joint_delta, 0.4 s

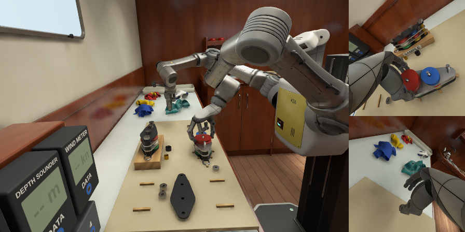R joints 108 62 -103 78 -95 103 -60, 656 -355 935, 0 0 -100, 1 -100 0, 52, tips 13 17 134, 26 85 136, 7 85 135, -11 43 71. L joints 125 45 -102 118 -97 74 -67, 502 40 907, 0 0 -100, -97 -26 0, 63, tips 12 -10 134, 26 -89 135, 7 -90 135, -11 -46 60. Torso joints 530. Base. Camera 593 818 1269, 3 -95 -32, -100 -1 -6

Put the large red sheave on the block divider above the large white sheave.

R500500500500500500500501t500500500m500500500r500500500 L492493497503488498513485t500480498i499510499m500510499r500500500 B500500500
